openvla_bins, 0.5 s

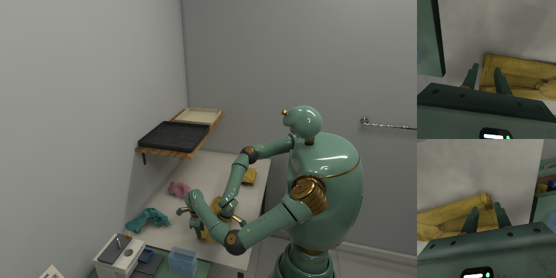R 75 463 1246, -5 86 51, -31 47 -83, 36. L -38 456 1269, 13 88 45, 30 -46 83, 35. Base. Camera 1010, -3 -90 -43

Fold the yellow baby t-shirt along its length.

128 143 134 128 127 127 83 129 143 135 128 128 128 82 128 128 128
